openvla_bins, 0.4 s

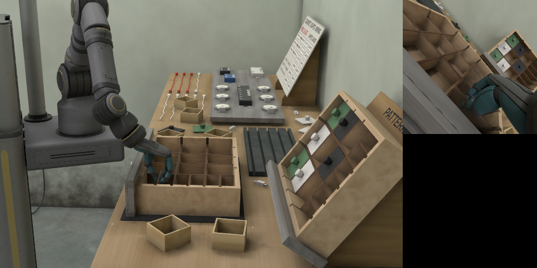R -104 111 1339, 4 95 31, 100 -4 -1, 0, tips 12 32 104, 17 44 105, 4 44 105. Base. Camera 593, 1 -95 -32

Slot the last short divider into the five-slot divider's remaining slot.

128 131 129 128 128 128 0 128 128 128 128 128 128 128 128 128 128 128 128
